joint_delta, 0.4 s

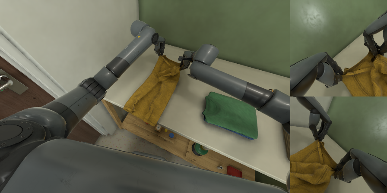R joints 52 52 -63 103 32 -58 70, 662 -102 868, 12 12 -99, 99 7 13, 0, tips 15 37 125, 24 51 125, 6 53 126, -13 48 121. L joints 49 19 -27 75 42 -64 8, 729 41 886, 5 -18 -98, -86 49 -14, 0, tips 15 -40 123, 24 -53 126, 6 -47 123, -13 -48 121. Torso joints 590. Base. Head 11 57. Camera 119 13 1331, 53 11 -84, 20 -98 0

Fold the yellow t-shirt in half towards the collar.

R498501502506495494508500t505533485i498480491m500489494r500500500 L497503504508504495499500t505474488i499519491m500504497r500500500 B500500500
